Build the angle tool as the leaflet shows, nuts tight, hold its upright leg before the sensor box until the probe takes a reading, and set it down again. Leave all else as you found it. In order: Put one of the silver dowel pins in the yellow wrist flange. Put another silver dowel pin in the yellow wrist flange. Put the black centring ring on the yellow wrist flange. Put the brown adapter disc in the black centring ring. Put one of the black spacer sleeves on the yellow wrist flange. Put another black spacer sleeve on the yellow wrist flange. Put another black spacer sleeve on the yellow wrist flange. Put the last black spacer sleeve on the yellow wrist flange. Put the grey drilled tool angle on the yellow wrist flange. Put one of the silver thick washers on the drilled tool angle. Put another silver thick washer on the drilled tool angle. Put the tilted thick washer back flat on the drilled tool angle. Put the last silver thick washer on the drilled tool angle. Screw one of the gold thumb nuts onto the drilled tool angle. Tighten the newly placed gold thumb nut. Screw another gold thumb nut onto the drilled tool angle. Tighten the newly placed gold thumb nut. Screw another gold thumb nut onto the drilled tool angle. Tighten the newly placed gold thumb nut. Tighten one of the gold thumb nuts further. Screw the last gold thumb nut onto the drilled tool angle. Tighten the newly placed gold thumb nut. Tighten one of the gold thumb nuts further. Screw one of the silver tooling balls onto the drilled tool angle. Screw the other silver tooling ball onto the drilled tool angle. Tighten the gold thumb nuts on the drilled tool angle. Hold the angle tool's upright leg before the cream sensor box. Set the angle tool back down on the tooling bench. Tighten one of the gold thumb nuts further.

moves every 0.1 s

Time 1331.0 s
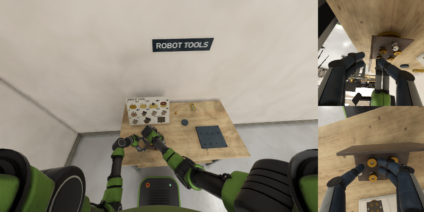C551 R497730328500600500400500509029t500476645i512523646m488523647e534654266 L469722321561579492512500599030t500524646i512478647m488477647e447657225 E500552

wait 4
L502499499
hold
hold
hold
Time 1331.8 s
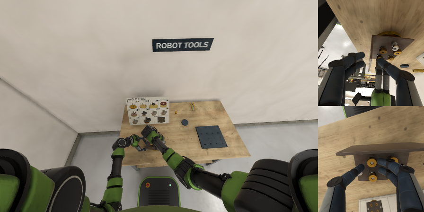C551 R497730328500600500400500509029t500476645i512523646m488523647e534654267 L470722321561579492512500599030t500524646i512478647m488477647e447657225 E500552

hold
R501501499 L500501499
R501502500
R501505500 L500503498
R501508500 L501504498
